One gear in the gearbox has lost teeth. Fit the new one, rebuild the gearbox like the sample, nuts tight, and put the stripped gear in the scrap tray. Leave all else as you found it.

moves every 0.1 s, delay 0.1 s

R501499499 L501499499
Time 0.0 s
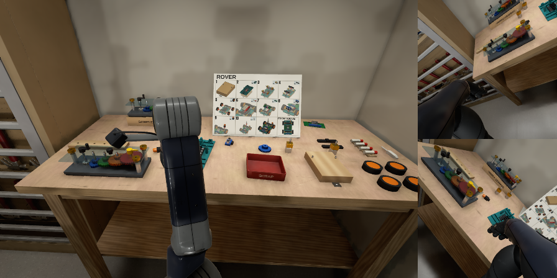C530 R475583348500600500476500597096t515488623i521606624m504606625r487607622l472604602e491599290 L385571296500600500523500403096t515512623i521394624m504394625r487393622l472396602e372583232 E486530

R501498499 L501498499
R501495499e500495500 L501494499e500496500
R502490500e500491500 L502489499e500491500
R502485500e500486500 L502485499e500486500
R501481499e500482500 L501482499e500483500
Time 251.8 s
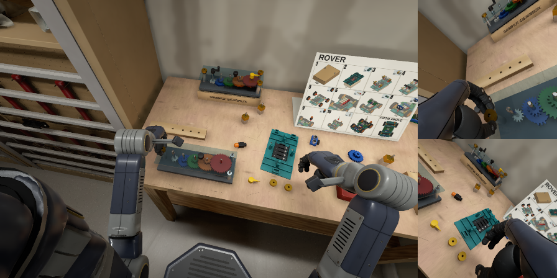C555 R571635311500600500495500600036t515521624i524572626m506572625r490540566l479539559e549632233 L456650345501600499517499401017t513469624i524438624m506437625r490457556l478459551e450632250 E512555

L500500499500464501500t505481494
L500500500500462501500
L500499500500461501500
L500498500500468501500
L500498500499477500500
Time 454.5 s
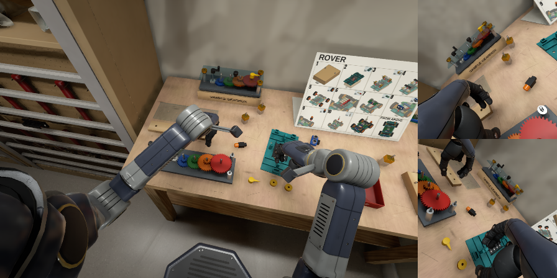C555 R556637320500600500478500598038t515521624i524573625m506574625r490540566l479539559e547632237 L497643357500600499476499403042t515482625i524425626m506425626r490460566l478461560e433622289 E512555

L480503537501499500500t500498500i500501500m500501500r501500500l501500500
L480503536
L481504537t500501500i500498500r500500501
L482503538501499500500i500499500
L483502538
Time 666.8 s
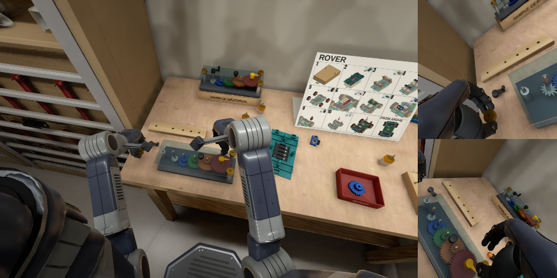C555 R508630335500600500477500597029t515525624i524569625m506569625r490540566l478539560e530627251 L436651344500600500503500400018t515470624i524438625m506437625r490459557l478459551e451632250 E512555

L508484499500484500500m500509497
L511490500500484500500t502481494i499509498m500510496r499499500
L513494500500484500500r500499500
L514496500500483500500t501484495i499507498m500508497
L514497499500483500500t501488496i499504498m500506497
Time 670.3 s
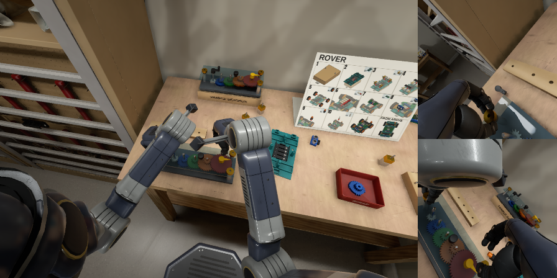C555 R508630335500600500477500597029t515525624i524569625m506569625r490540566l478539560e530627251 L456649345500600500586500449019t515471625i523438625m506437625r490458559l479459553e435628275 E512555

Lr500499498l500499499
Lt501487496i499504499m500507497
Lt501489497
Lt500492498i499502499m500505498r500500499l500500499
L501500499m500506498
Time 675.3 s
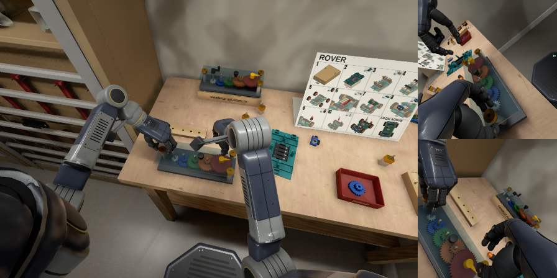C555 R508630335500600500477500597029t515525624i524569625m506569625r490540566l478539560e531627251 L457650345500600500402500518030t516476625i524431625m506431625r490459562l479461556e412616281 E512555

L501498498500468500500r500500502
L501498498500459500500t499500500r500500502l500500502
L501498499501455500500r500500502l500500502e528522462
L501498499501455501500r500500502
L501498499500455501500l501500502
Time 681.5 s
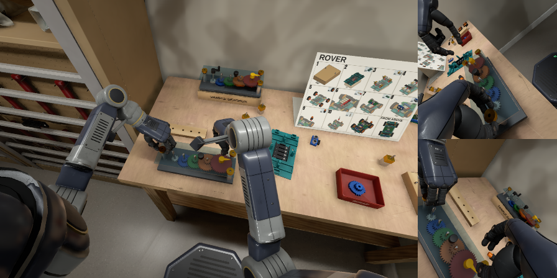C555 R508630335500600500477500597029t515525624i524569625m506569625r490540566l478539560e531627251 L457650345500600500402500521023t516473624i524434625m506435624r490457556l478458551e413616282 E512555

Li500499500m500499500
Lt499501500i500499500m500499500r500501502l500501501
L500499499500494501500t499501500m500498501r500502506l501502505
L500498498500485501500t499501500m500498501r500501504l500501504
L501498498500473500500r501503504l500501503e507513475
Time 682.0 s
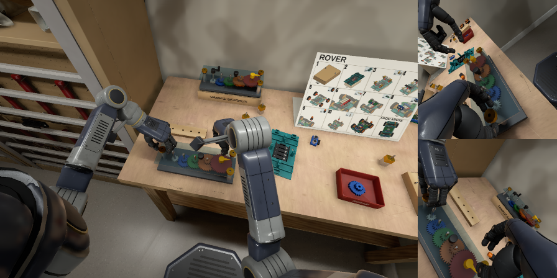C555 R508630335500600500477500597029t515525624i524569625m506569625r490540566l478539560e531627251 L457650345499600499401499510028t515475624i524431625m506432625r490459560l479460555e414618280 E512555

L501498499501462500500r500502504l500500502
L500498499501456500500t500501500m500499500
L501498498500454500500r500500502l500500502
L501498499500455500500i500499500r500499502l500500502
L501499499500455501500
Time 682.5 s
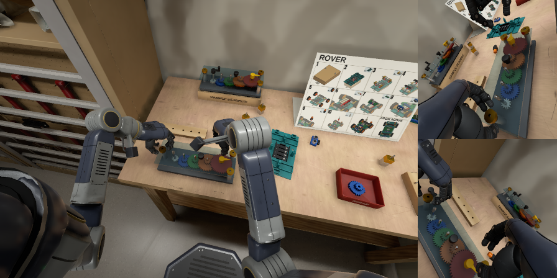C555 R508630335500600500477500597029t515525624i524569625m506569625r490540566l478539560e531627251 L456650345500600500425500434030t515476624i524431625m506431625r490460564l478460557e430630260 E512555

L501499499500455501500l500500502
L501498499500455501500r500500501
L501498499500455501500
L501499499500455501500l501501501
L501499499500456501500
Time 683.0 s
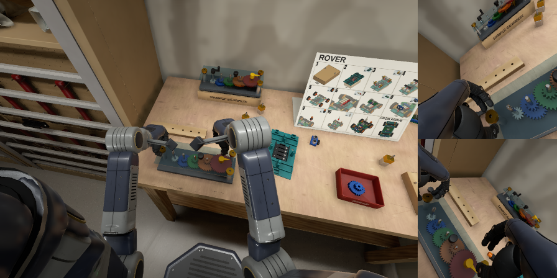C555 R508630335500600500477500597029t515525624i524569625m506569625r490540566l478539560e530627251 L456649345501600499503499400030t515476624i524430625m506431625r490460566l478461560e450632250 E512555

L502500499500457501500e473500517
L501501499500458501500
L499500499500457501500
L500499500500460500500
L501498500500468500500
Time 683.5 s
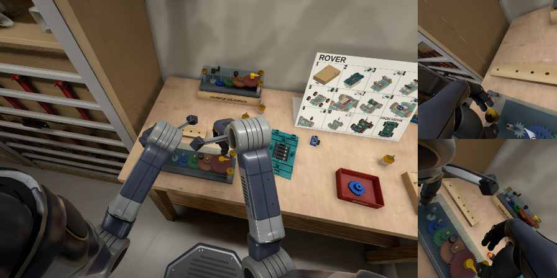C555 R508630335500600500478500597029t515525624i524569625m506569625r490540566l478539560e531627251 L456649345500600500574500433030t515476624i524430625m506431625r490460566l479461560e435630268 E512555

L501500499500478500500
L501503498500490500500
L501504498
L500503498499500500500
hold
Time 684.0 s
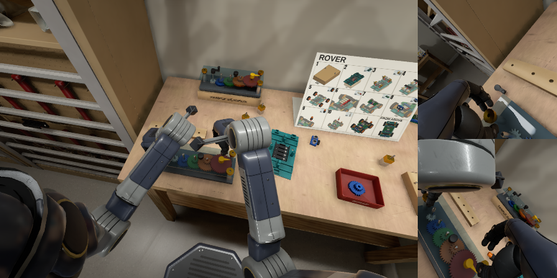C555 R508630335500600500477500597029t515525624i524569625m506569625r490540566l478539560e530627251 L456651344500600500586500449030t515476624i524430625m506431625r490460566l479461560e435629273 E512555

hold
Lt500498500i500502500m500502500
Lt500496500i500504500m500504500
Lt500496500m500504500
Lt500496500i500504500m500504500
Lt499500500i499500500m500500501
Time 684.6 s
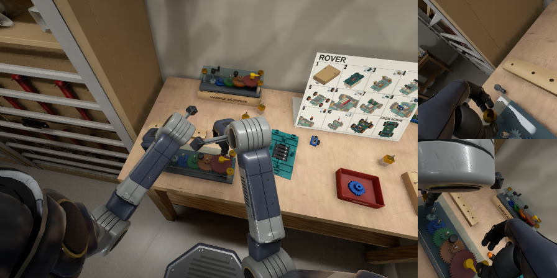C555 R508630335500600500477500597029t515525624i524569625m506569625r490540566l478539560e530627251 L456651344500600500586500449023t515472624i524434625m506434625r490460566l479461560e435629273 E512555

Lt500494498i499502499m500502499r500500499l500500499
Lt501488497i499504499m500505498r500500497l500500497
Lt501491498i500503499m500504498l501500497
Lr500500497
L500499499500507500500t500490497i500503499m499504498r500500497l501499497e496501496
L500499499500516500500t501488496i499504499m499505498
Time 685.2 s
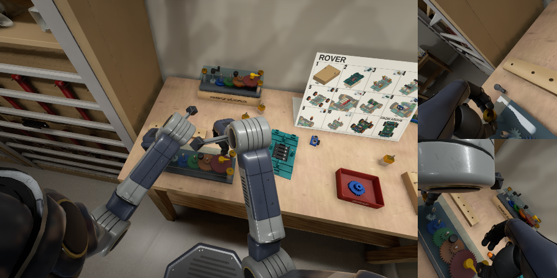C555 R508630335500600500477500597029t515525624i524569625m506569625r490540566l478539560e530627251 L456651344500600500585500448019t516470624i524436624m507436625r490460563l479461557e435629272 E512555

L500499499500526500500r500500497l500500498
L499499499500536500500t500486496i499505499m500506498r500500497l500500498
L500499499500540500500t500484495i499506498m500507497l500500498
L500499499501539500500t499483494i499507498m500507497r500499497l500499498
L500499500501539500500t499482494i499509498m500509497l500499498
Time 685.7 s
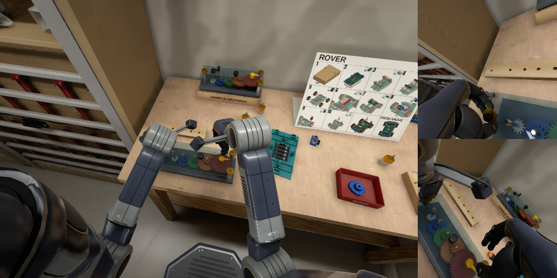C555 R508630335500600500477500597029t515525624i524569625m506569625r490540566l478539560e530627252 L456651345500600498541499409017t517469623i523437624m506436624r490460559l479460553e446632252 E512555

L500499500501540500500
L500499500501541500500r500499499l500499499
L500499500501541500500
L500499500501541499500
L500500500500541499500t499481494i499507498r499498499e457496520
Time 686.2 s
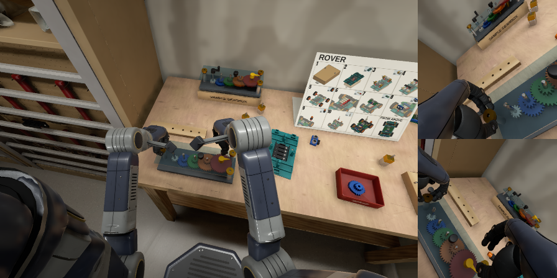C555 R508630335500600500477500597029t515525624i524569625m506569625r490540566l478539560e530627252 L456651345499600500465500406017t516470624i523438625m506438625r490459557l478459551e445632253 E512555

L500500500500541500500
L500500499500541500500
L500500500500540500500
L501500500499541500500
L501499500499541500500e464477537
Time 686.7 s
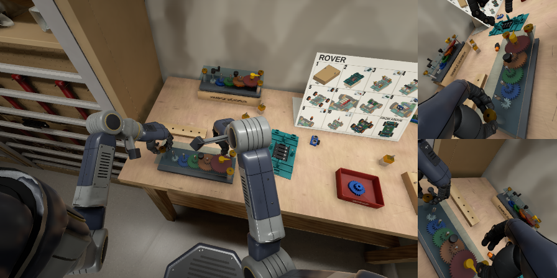C555 R508630335500600500477500597029t515525624i524569625m506569625r490540566l478539560e531627252 L457651345499600500409499458017t516470624i523438625m506438625r490457556l478459551e421625268 E512555

L501499500499540500500
L501499500500535500500
L501499500500526499500
L501499499500515500500
L501499499500506500500
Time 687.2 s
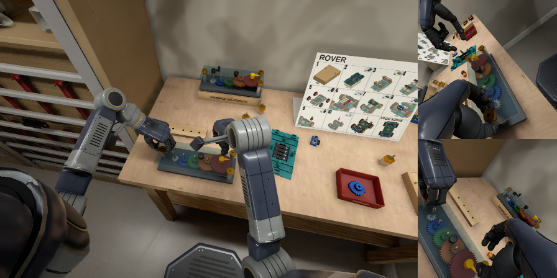C555 R508630335500600500478500597029t515525624i524569625m506569625r490540566l478539560e531627251 L457651345500600500402500519017t516469624i524438625m506437625r490457556l478459551e412616282 E512555

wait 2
Lt499487496i499505498m500505498
Lt500497500i500501500m500501500
Lt500501500i500499500m500499500
Lt500502500i500498500m500498500
Lt500503500i500497500m500497500
Lt500503500i500496500m500496500
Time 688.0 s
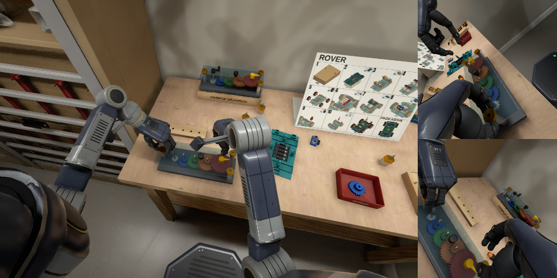C555 R508630335500600500477500597029t515525624i524569625m506569625r490540566l478539560e531627251 L457651345500600500402500521023t516472624i524435625m506435625r490457556l478459551e412616282 E512555

L501499499
Lt499502500r500501502l500501502
Li500499500m500499500r500501504l500501503
Li500499500r500501503
L501499499500497500500i500499500m500499500r500501506l501501505
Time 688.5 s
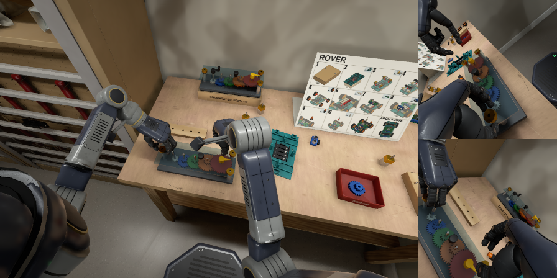C555 R508630335500600500477500597029t515525624i524569625m506569625r490540566l478539560e531627251 L457651345500600500402500521029t516475624i524432625m506431625r490458559l478460554e412616282 E512555

L501499499500489500500r500500504
L501499498500478501500r500500504l500500503
L501498498500466501500r500500502l500500502e511517470
L501498498500457500500r500500502
L501498499500455500500
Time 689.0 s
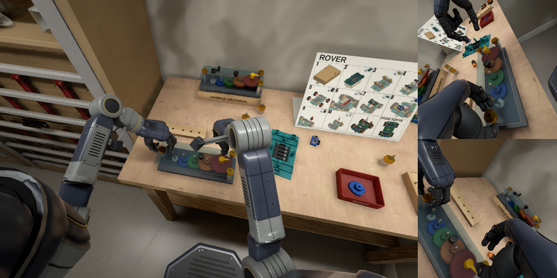C555 R508630335500600500477500597029t515525624i524569625m506569625r490540566l478539560e531627251 L457650345500600499404500471029t515475624i524431625m506431625r490459565l478461559e418624269 E512555

L501498500501455500500r500501501l501500501
L501498500501454500500
L501498499500454500500r500501501
L501498499500455501500
L501499499500455501500
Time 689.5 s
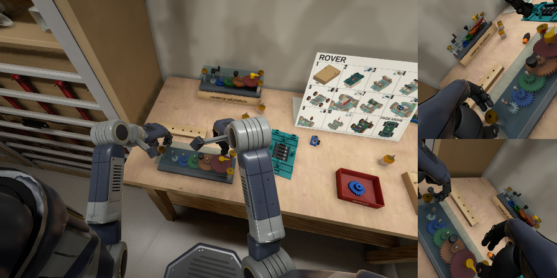C555 R508630335500600500478500597029t515525624i524569625m506569625r490540566l478539560e530627251 L456649345501600500462500408029t515475624i524431625m506431625r490460566l479461560e444632253 E512555

L501499498500455501500
L501499498500456501500
L502499499500458501500
L501501499499460501500e459499529
L500501499499459500500
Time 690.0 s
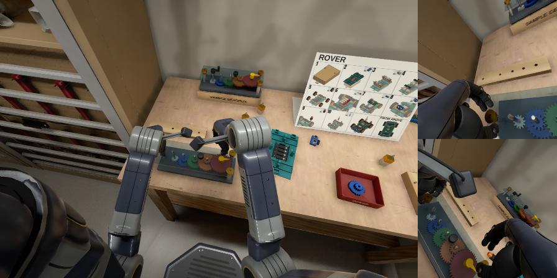C555 R508630335500600500477500597029t515525624i524569625m506569625r490540566l478539560e530627252 L456649345500600500543500410029t515475624i524431625m506431625r490460566l479461560e442632255 E512555

L499500499500457500500
L500498500500463501500
L501498499500473501500
L502501498500485500500
L502504498
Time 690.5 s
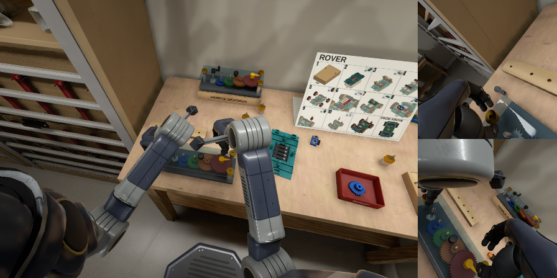C555 R508630335500600500478500597029t515525624i524569625m506569625r490540566l478539560e530627251 L456649344500600501586501449029t515475624i524431625m506431625r490460566l479461560e435628274 E512555

L501504499499499500500
hold
hold
Lt500498500i500501500m500502500
Lt500495500i500504500m500505500
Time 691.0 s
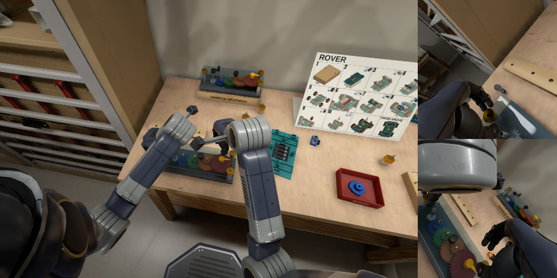C555 R508630335500600500477500597029t515525624i524569625m506569625r490540566l478539560e530627251 L456650344500600500586500449029t515475624i524431625m506431625r490460566l479461560e435628274 E512555

L500499498
Lt499496500i500504500m500505500
Li499500500m500501500
Lt500490497i499504499m500504498r500500498l500500498
Lt502484495i499507498m500507497r500500497
Lt502483494i499508498m500508497r500500497l500500497
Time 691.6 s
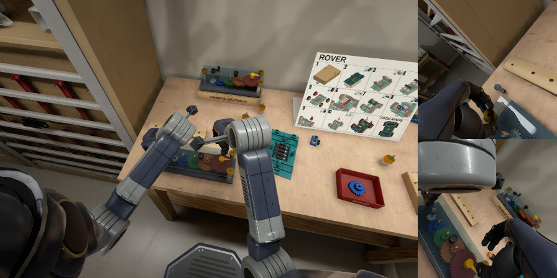C555 R508630335500600500477500597029t515525624i524569625m506569625r490540566l478539560e530627251 L456650344500600500586500449019t515470624i523435625m506436625r490460565l479461559e435628274 E512555

Lt502482494i499509497m500509496r500500497
L500499499500507500500i499510497r500500497l501500498
L500499499500516500500t502482494r500500497l501499498
L500500499500527500500m499509497r500500497l501499498e501506470
L501500499500536500500t502481493l500500498
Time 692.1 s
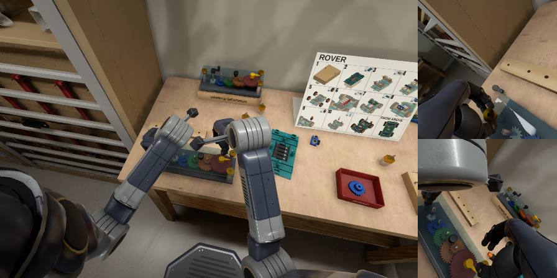C555 R508630335500600500477500597029t515525624i524569625m506569625r490540566l478539560e530627251 L456651344500600500576500435017t516469624i524436625m506437624r490460561l479460555e435630266 E512555

L501500499500539499500r500499497l500500498
L501499499500539500500l500500498
L501499500501539500500
L501499501501540500500
L501499500501541500500t500481494r500499499l500499499
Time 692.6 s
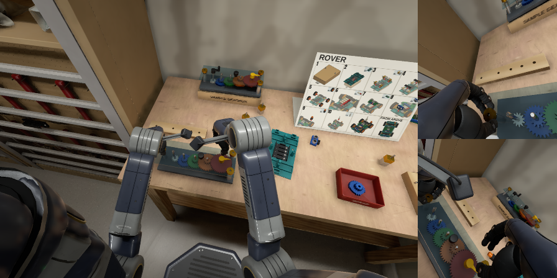C555 R508630335500600500477500597029t515525624i524569625m506569625r490540566l478539560e530627252 L456650345501600499512499401016t517468624i524437625m505438624r490459557l479460552e451632249 E512555

L501499500501541500500
L501499500501541500500
L501499499500541500500t500479493m501507497r499499499l500499499
L501499499500541500500e448491524
L501500499500542500500
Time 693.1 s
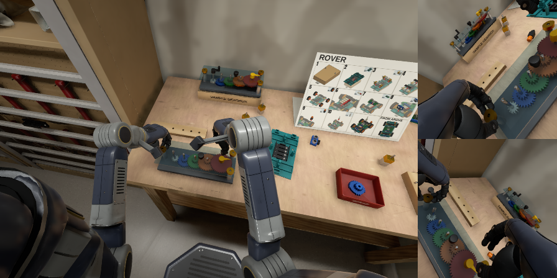C555 R508630335500600500477500597029t515525624i524569625m506569625r490540566l478539560e531627252 L456650345500600500439500421016t517470624i524438624m506439624r490458556l478458551e434631258 E512555

L502500499500542500500
L502499499499541500500
L502500499499541500500
L502500499500541501500t499479493r500499500
L501499499500535501500
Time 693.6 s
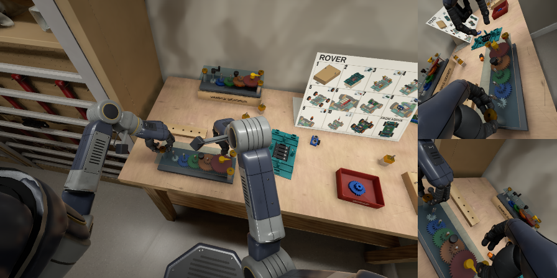C555 R508630335500600500477500597029t515525624i524569625m506569625r490540566l478539560e531627251 L457651345500600500401500488016t517469624i524438625m506438624r490458556l478458551e414620276 E512555

L502499499499527500500
L502499499499516500500
hold
hold
L502499498500501501500t498482494i498507498m500506498
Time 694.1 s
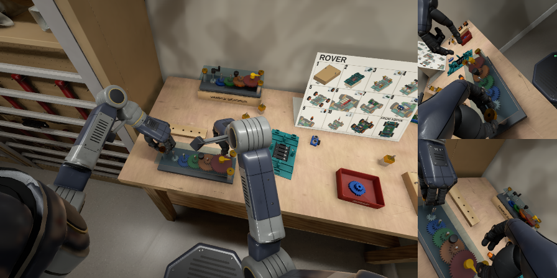C555 R508630335500600500477500597029t515525624i524569625m506569625r490540566l478539560e531627251 L457650345500600500402500521016t517469624i524438625m506438624r490457556l478458551e412616282 E512555

Lt499492498i499503499m500503499
Lt500501500i500499500m500499500
Lt500502500i500498500m500498500
Lt500502500i500497500m500497500
Lt500502500i500496500m500496500
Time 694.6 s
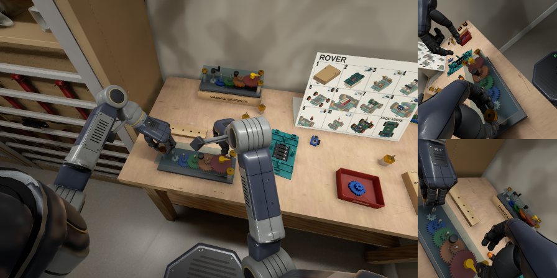C555 R508630335500600500477500597029t515525624i524569625m506569625r490540566l478539560e531627251 L457650345500600501402500521021t517473625i524436625m506437625r490457556l478458551e412616282 E512555

L500500499t500502500i500498500
hold
Lt500502500m500499500r500500501l500500501
Lt499501499i500499500m500498500r500502504l500502504
Lt499501500i500498501r500501503l500501503
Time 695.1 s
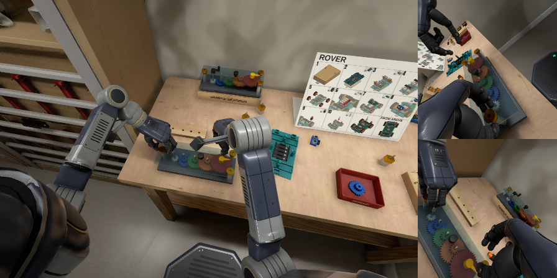C555 R508630335500600500477500597029t515525624i524569625m506569625r490540566l478539560e531627251 L457651345500600500402500521028t517475624i524433625m506433625r490458557l478458552e412616283 E512555

L501498499500493500500m500498501r500502506l500501504
L501498499500483500500t499500500r500500504e501507486
L500499498500471500500t499500500r500500504l501502504
L500499498500461500500r500500502
L501498499500456500500r500500502l501501503
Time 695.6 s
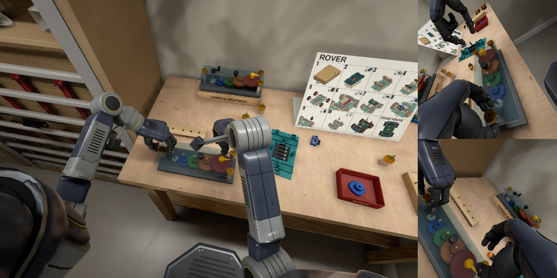C555 R508630335500600500477500597029t515525624i524569625m506569625r490540566l478539560e531627251 L457650345500600500402500479030t515476624i524431626m506431626r490459564l478461558e416622271 E512555

L501497499500455500500r500500502
L502498499500455501500
L502498499501455501500r500501501
L501498499501455501500
L501498498500454500500
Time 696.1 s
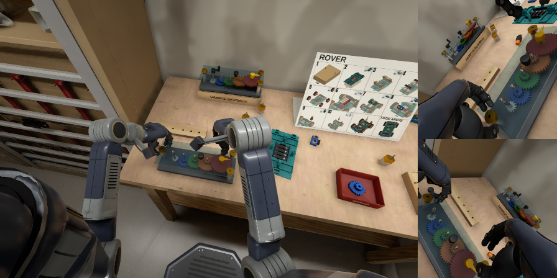C555 R508630335500600500478500597029t515525624i524569625m506569625r490540566l478539560e530627251 L456649345500600500454500411030t515476624i524431626m506431626r490460566l479461559e441632254 E512555

L501499498500455500500
L501499499500455501500
L501500499500457501500
L501501499499460501500
L500501499499461501500e453496536
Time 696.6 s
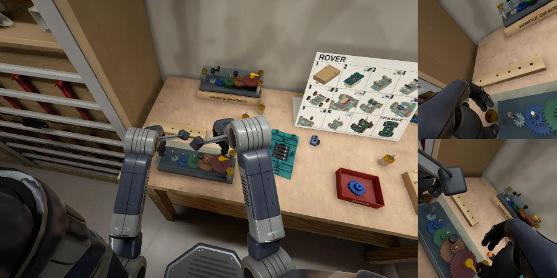C555 R508630335500600500477500597029t515525624i524569625m506569625r490540566l478539560e530627252 L456649345501600499535499406030t515476624i524431626m506431626r490460566l479461559e445632253 E512555

L499500499500459501500
L500499499500460501500
L502498500500467500500
L502499500500477500500
L501503499500489500500
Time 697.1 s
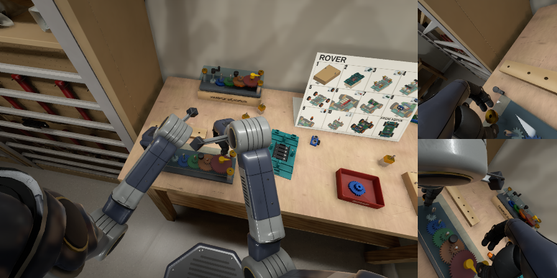C555 R508630335500600500478500597029t515525624i524569625m506569625r490540566l478539560e530627251 L456649344500600501585501447030t515476624i524431626m506431626r490460566l479461559e434628274 E512555

L501505499499497500500
hold
L500500499
hold
hold
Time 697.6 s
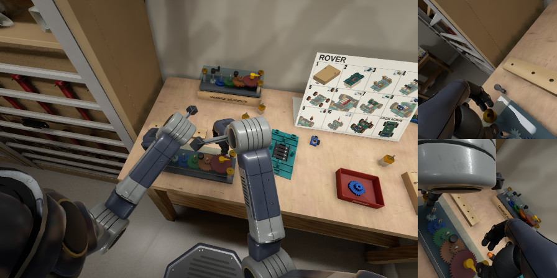C555 R508630335500600500477500597029t515525624i524569625m506569625r490540566l478539560e530627251 L456651344500600500586500449030t515476624i524431626m506431626r490460566l479461559e435628274 E512555

Lt500495500i500506500m500506500
hold
Lt500495500m500506500
Lt500498499i499502499m500502499
Lt501491497i499505498m500505497r500500498l500500499
Lt501483495i499509497m500508496r500500497l501500497
L501499498501503500500t502480494i499510497m500509496r500500497
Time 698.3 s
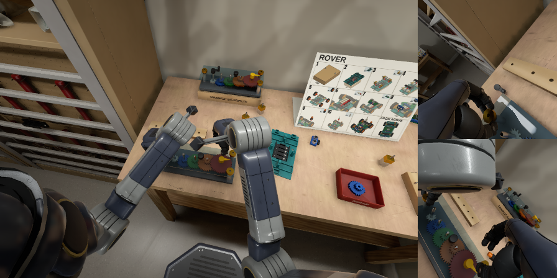C555 R508630335500600500477500597029t515525624i524569625m506569625r490540566l478539560e530627251 L456651344500600500586500449018t516470624i524438625m506437625r490460564l479461558e435628274 E512555

L500499498501510500500t501481494r500500497l501499497
L500499498500520500500t500485496i498507498m500508498r500500497l501500497e498504480
L500500498499531500500t500487496m500507498r500500497l500500498
L500500498499537500500t500485495i498508498m499508497r500500497l500500498
L500500498500538500500t500483494i499509497m499508496r500499497l500500498
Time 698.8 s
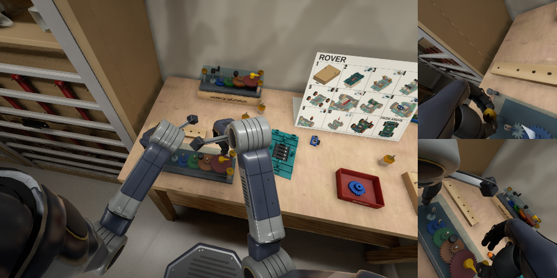C555 R508630335500600500477500597029t515525624i524569625m506569625r490540566l478539560e530627251 L456651344500600499556499417011t517466623i523440625m506439624r490460560l479461554e438631259 E512555

L500499499501538500500t500484495i499509498m499508497l500499498
L500499499501539500500t500485495r500499498
L500499500501540500500t500485495r500499498l500499499
L500499500501541500500t500488496i499507497m500506497l500499499
L500499500501541499500t499492498i499504499m501504499r500499499
